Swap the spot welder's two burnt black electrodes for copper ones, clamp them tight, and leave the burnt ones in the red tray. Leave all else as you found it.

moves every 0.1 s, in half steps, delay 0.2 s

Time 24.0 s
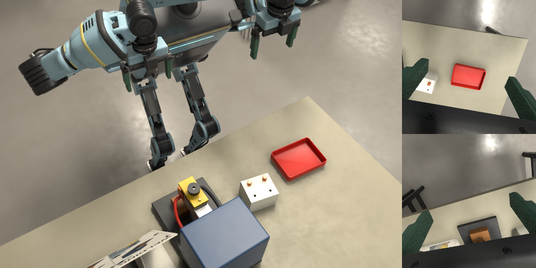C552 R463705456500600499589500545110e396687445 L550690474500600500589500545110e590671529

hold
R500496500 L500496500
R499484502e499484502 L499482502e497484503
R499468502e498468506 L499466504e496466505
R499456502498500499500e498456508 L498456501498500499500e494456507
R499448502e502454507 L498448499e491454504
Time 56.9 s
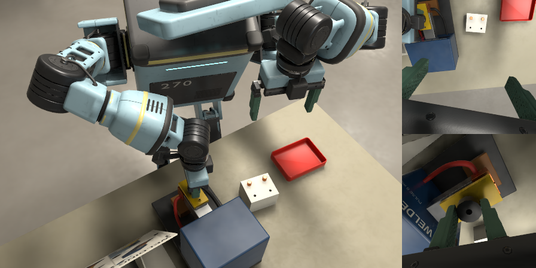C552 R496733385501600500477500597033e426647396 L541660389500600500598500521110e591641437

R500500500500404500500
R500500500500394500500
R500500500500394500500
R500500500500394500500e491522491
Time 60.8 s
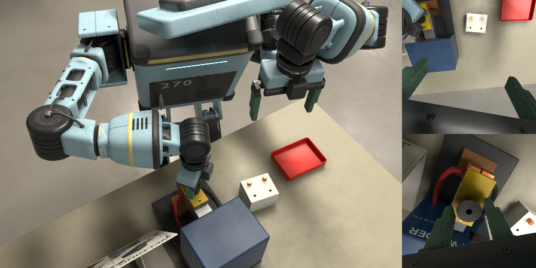C552 R496733385500600499536500593042e419675387 L541660389500600500598500521110e591641437

R500500500500532500500
R500498500500576500500
R500500500500600500500
R499502502500604500500e501486503
R499502502500606500500e501484503
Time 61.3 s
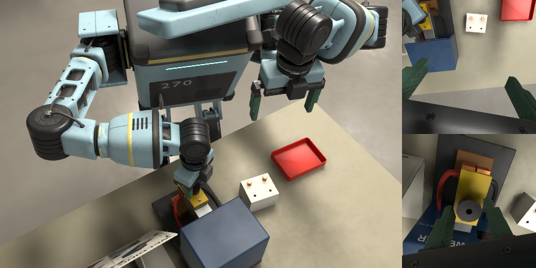C552 R496732385500600499568500574042e419675387 L541660389500600500598500521110e591641437

R502500501500604500500e501486503
R500502500500606500500e504490502
R501498498500608500500e501486503
R500502500500606500500e499490502
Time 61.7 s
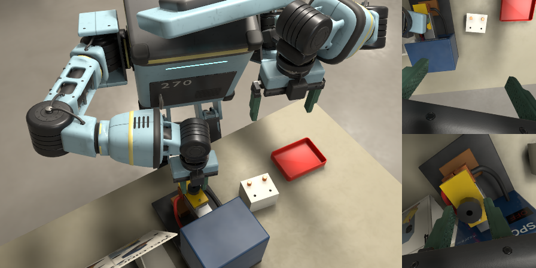C552 R496733386499600500599501513042e419672387 L541660389500600500598500521110e591641437

R501496498498606499500e498484504
R499500502500606500500e501486503
R499500502500606500500e501486503
R500500500500606500500e501488503
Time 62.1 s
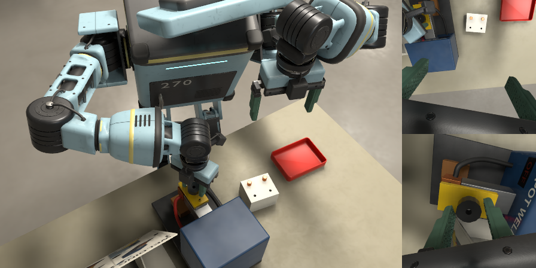C552 R496733385499600500578500437042e420669388 L541660389500600500598500521110e591640437

R501498498500606500500e500484504
R500500500500606500500e500484504
R500500500500606500500e500484504
R502502501500604500500e500484504
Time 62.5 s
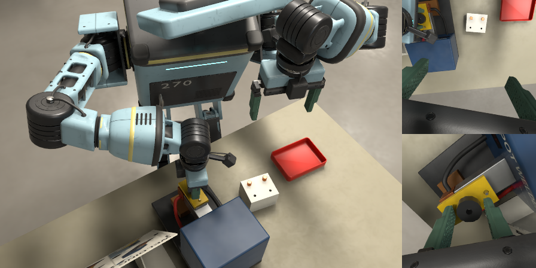C552 R496733385499600501508501400042e420666389 L541660389500600500598500521110e591640437

R502500501498606499500e502482505
R500500500500606500500e502482505
R500498500500606500500e504480506
R500500500500606500500e506480507
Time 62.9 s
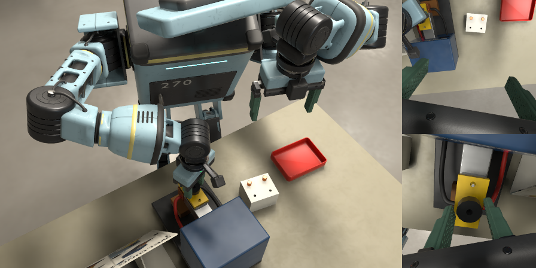C552 R497733385500600501426500432042e421662390 L541660389500600500598500521110e591640437

R500502500500604500500e506482507
R500498500500604500500e507478508
R500498500500606500500
R500500500500604500500
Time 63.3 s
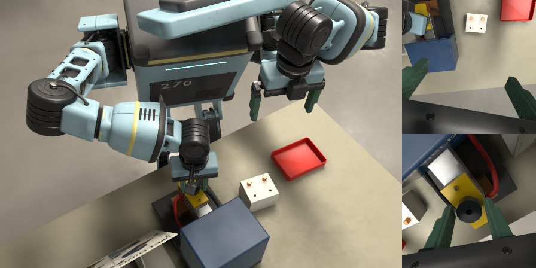C552 R497733385501600501400501496042e422658391 L541660389500600500598500521110e591641436

R500500500500604500500
R500498500500606500500e510472511
R500500500500604500500e512472512
R500500500500574500500e509482509
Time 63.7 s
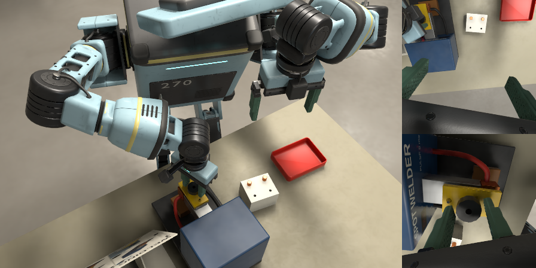C552 R496733385501600500428501569042e423654393 L541660389500600500598500521110e591641437

R500500500502530501500
hold
R500500500
R500500500500500500482
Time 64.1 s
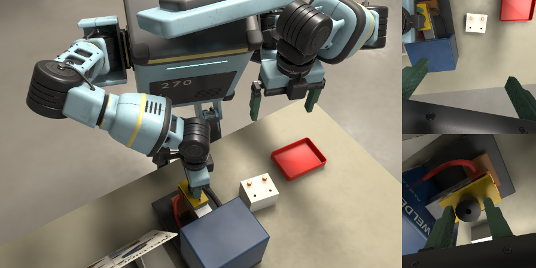C552 R496733385500600500473500596042e425650395 L541660389500600500598500521110e591641437

R500500500
hold
hold
R500500500500498500500
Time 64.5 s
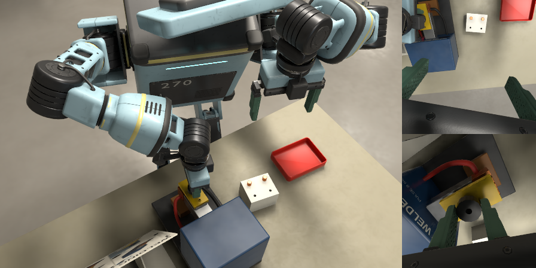C552 R496733385500600500474500596033e425650394 L541660389500600500598500521110e591641437

R500500500500468500500
R500500500500424500500
R500500500500400500500
R500500500500394500500
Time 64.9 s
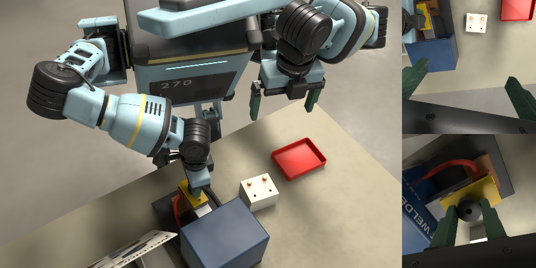C552 R496733385500600500464500593033e425651394 L541660389500600500598500521110e591641437

R500500500500394500500e488520492
R500500500501396498500e492516494
R500500500500394500500
R500500500500392500500
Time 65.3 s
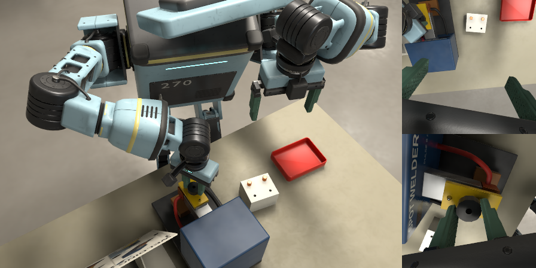C552 R496733385500600500409500540033e423656392 L541660389500600500598500521110e591641437

R500500500501392498500
R500500500501396498500
R500498500500396500500e495514496
R500498500500394500500e497512496
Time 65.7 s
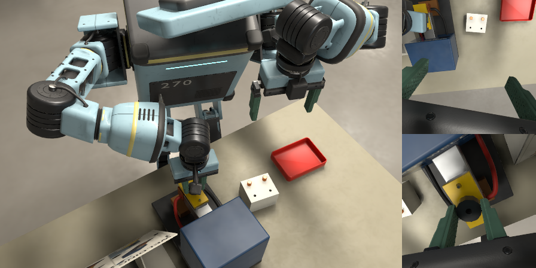C552 R496733385500600501408500462033e421661390 L541660389500600500598500521110e591641437

R500498500501392498500e495516496
R502498501500394500500e495516496
R502498501500394500500e498516495
R502498501502392501500e495516496
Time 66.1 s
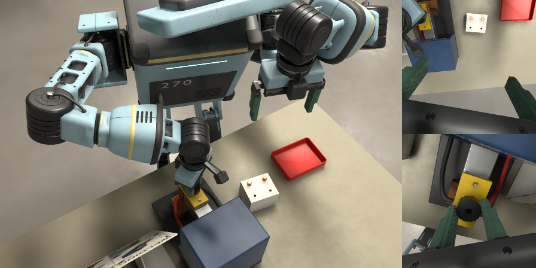C552 R496732385500600500464500407033e420664389 L541660389500600500598500521110e591640437

R502498501500392500500e497514496
R501498503500394500500e499514497
R501498503502394501500e499512497
R502498501502392501500e499512497
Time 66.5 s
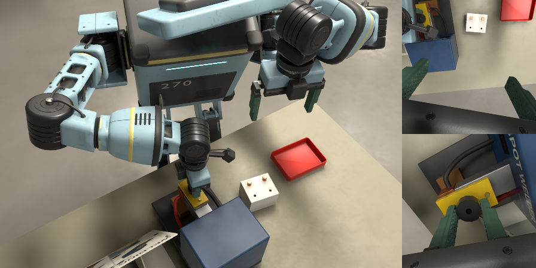C552 R496732385499600500543500410033e420668388 L541660389500600500598500521110e591641437

R502498501500394500500e499512497
R501498503502394501500
R499496502502394501500
R499496502500392500500
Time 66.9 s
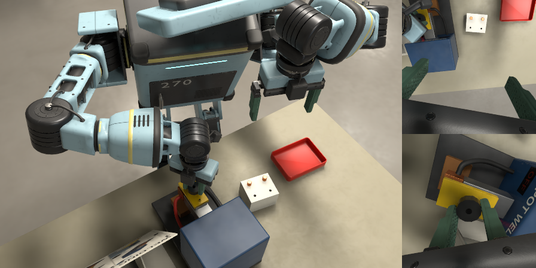C552 R496732385500600499595500468033e419671388 L541660389500600500598500521110e591640437

R499496502500392500500e501508498
R499500502500394500500e503506499
R500502500499396502500e501508498
R500500500499396502500e501508498
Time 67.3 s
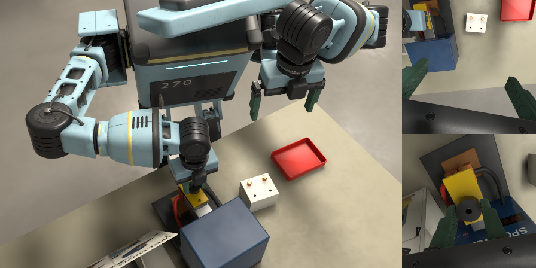C552 R496732385500600499588500547033e419674387 L541660389500600500598500521110e591641437

R499502502502426501500
R500498500500468500500
hold
hold
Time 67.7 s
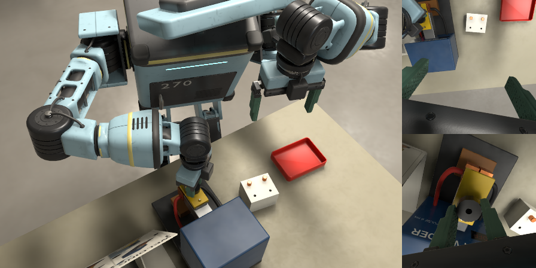C552 R496732385500600499537500593033e419676387 L541660389500600500598500521110e591641437

R500498500
R500494500
R500490500
R500488500
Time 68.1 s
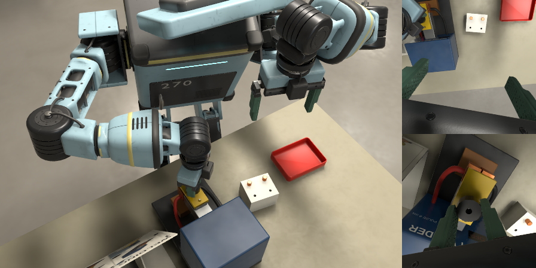C552 R496731385500600499534501594033e419675387 L541660389500600500598500521110e591641437

R500488500
R500488500
R500488500
R498490499
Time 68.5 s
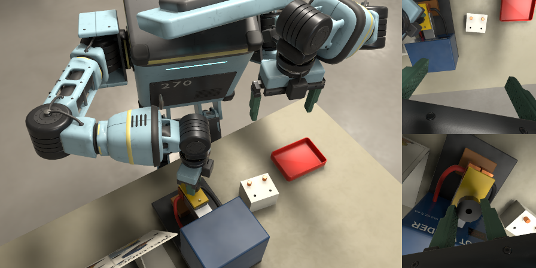C552 R496729385501600499534501594033e419674387 L541660389500600500598500521110e591641437

R500492500
hold
R500498500
hold
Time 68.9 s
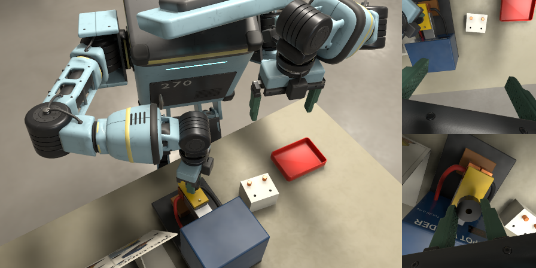C552 R496727385500600499534501594033e419673387 L541660389500600500598500521110e591641437

hold
R485480491500506500500
R470458479500510500500 L497504501500500500495
R459440470502514501500 L482522500500496500500e497492505
R449430463502518501500 L466544497500492500488e495492502
R443424460500520500500 L452562495500488500500e490506489
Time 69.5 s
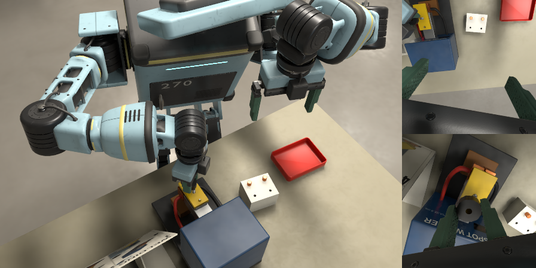C552 R493723383501600499537501593033e416672388 L541660389500600500598500521109e591641437

R440428459500518500500 L440576496500488500492e487518476
R433440453500520500500 L434586495500486500500e480522471
R427450448499522502500 L432586495499486502492e474520470
R422472446499520502500 L434588495500486500500
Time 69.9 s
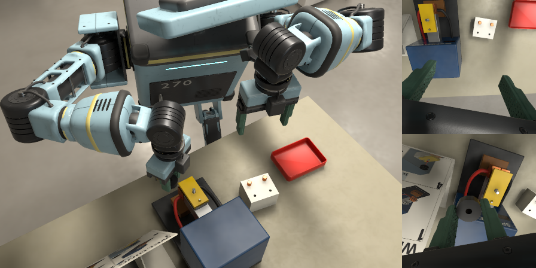C552 R481707374500600500550500587033e407665392 L531674388500600500596499529089e588642434

R422494444500518500500 L434584495500486500492
R430526452500516500500 L432586495500484500500
R445552461499514502500 L432586495499484502492
R472564480e476524504 L435584494499486502500e452526471
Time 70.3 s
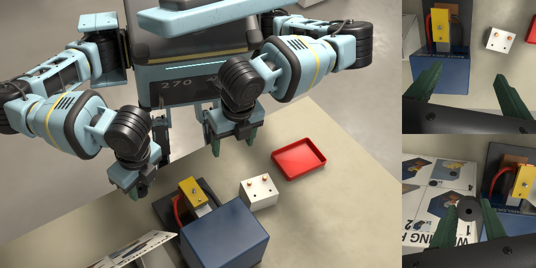C552 R464700363500600500563500578033e397665396 L516692387501600500592499539073e581647427

R494560495 L437584493499488502495e448526474
R500536500 L447582495500488500500
L462574496500490500500
L479558497
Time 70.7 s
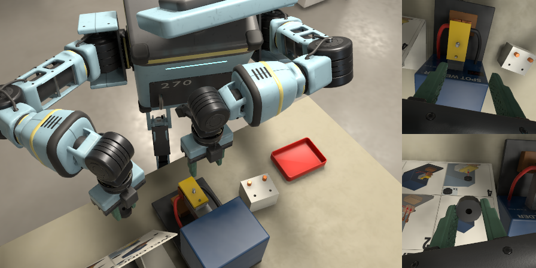C552 R457712358500600499567501574033e392670397 L502712386500600500587500549060e571653421

R502500501 L491544500
L497534501
L497528501
L497516501
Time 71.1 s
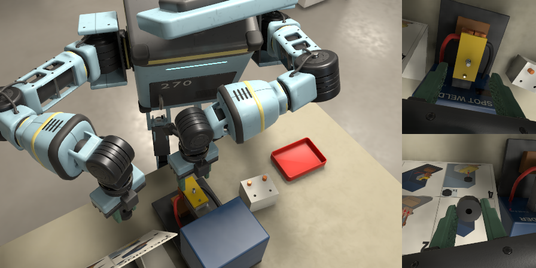C552 R457714358500600499567501574033e392671397 L496726385500600500585499553060e566661417

L500504500
hold
hold
hold
L500518500
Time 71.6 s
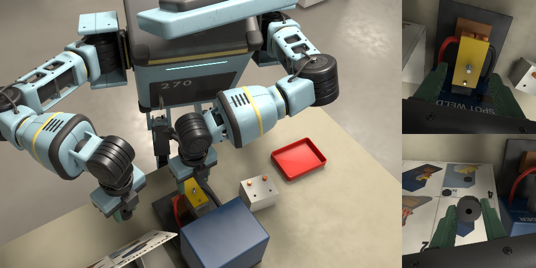C552 R457714358500600499567501574033e392671396 L496729386500600500585500553060e565662416

L502536501
L502536501
L500526500
L499520502
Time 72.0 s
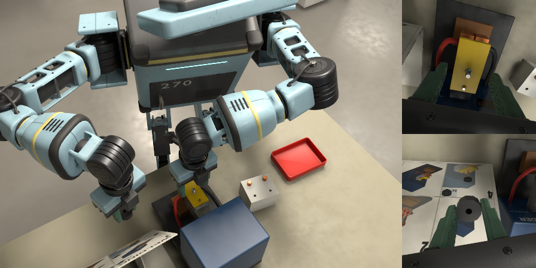C552 R457714358500600499567501574033e392671396 L496734386500600500585500553060e566664416

L499518502
L500512500
hold
hold
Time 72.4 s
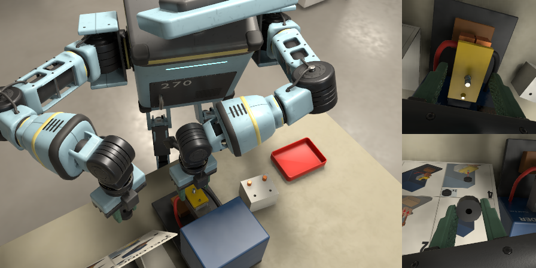C552 R457714358500600499567501574033e392671396 L496738386500600500585500553060e565666415

L500498500500500500476
hold
hold
hold
hold
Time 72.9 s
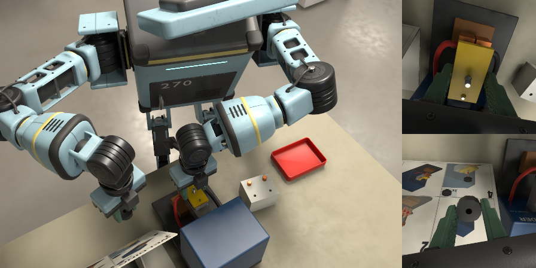C552 R457714358500600499567501574033e392671396 L496738386500600500585500553044e565666415

L500500500500500500491
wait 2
L500484500e501486503
L500468500e501478507
L500458500e505476509
L504460497e503480508
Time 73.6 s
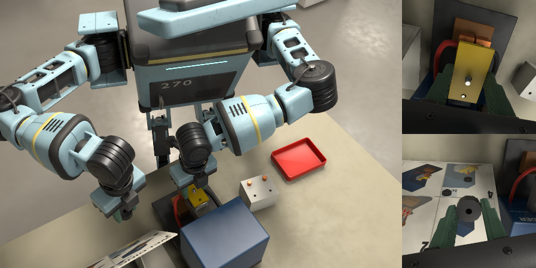C552 R457714358500600499567501574033e392671397 L496736386500600500585500553043e565666415

Re498502499 L515454476
L528454454
L542468429
L553496415
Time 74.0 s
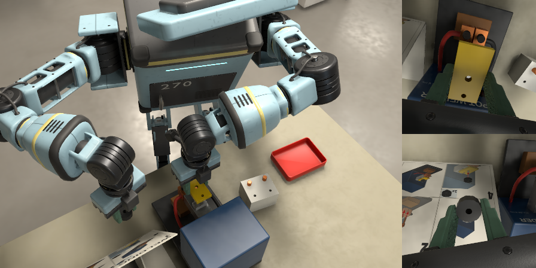C552 R456713358500600499567501574033e392671397 L499724380500600500585500553043e566660417

L552502412
L547504423
L536514442
L524522463
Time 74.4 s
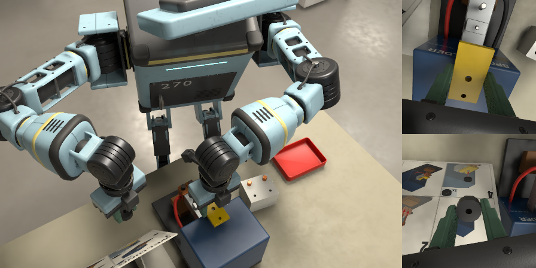C552 R457714357500600499567501574033e392671397 L510724362500600501585499553043e566665415

L511526481
L503524493
L501514498
hold
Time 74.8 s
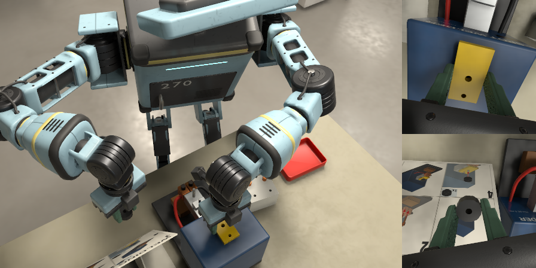C552 R457714358500600499567501574033e392671397 L514730357500600501585500553043e565669414

hold
hold
L499500502500500500514
L499500502500500500513
hold
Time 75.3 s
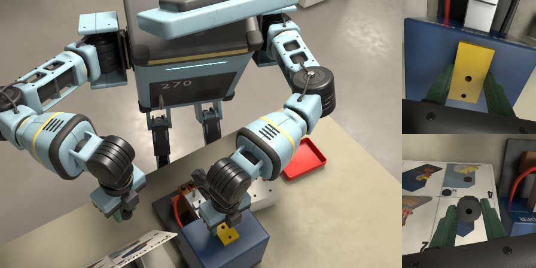C552 R457714358500600499567501574033e392671397 L514730357500600500585500553043e565670414

hold
L499486502
L497462507
L490452517500510500495
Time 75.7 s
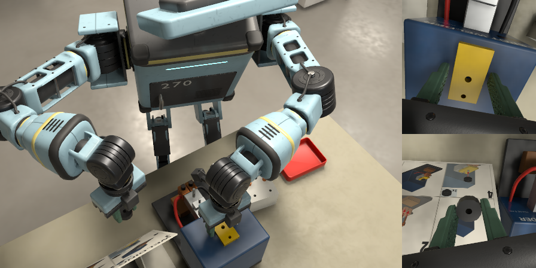C552 R457714358500600499567501574033e392671397 L514730357500600500585500553056e565670414

L483464532500530500500
L477480544500544500495
L474496552500550500500e514486507
L471504557500552500494e513490506
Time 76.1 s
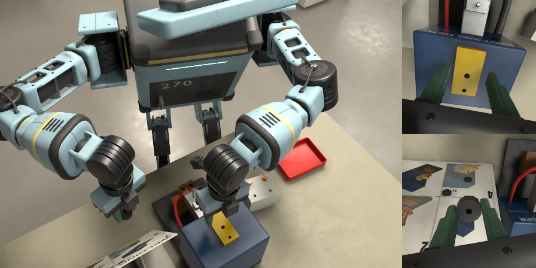C552 R457714358500600499567501574033e392671397 L511721362500600500592500539046e567664416

L468504558502552501500e509494504
L469508561502552501495
L470500559500552500500
L471510562503552499494
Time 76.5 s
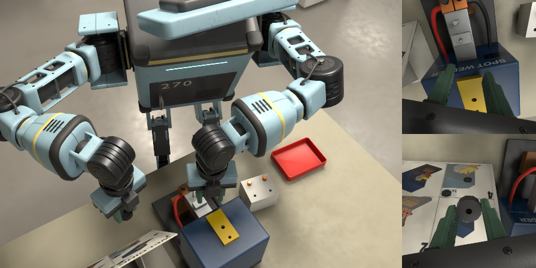C552 R456715358499600500567501574033e392672396 L505722373500600500600500506040e569663416

L468506558502552501500
L471512553500548500496
L475524544500544500500
L483530532500530500500
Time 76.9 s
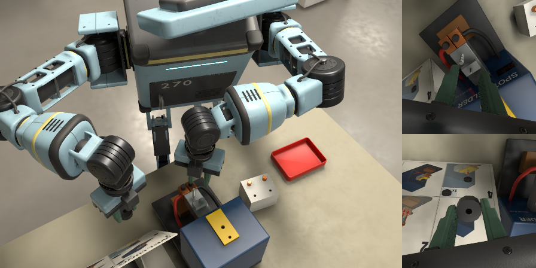C552 R457714358500600499567501574033e392671397 L498723388500600500592500462025e569664416

L489534519502514501500e495510496
L494532508
L498528504
L499520502
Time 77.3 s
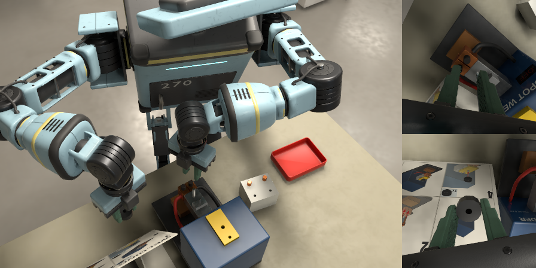C552 R457714358500600499567501574033e392671397 L494730394500600500584500445025e568666415

hold
hold
L500500500
hold
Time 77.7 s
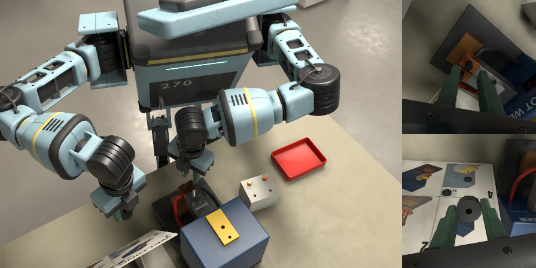C552 R457714358500600499567501574033e392671397 L494733394500600500584500445025e568668415

L500508500
L500524500
L500532500
L501528498
L500520500
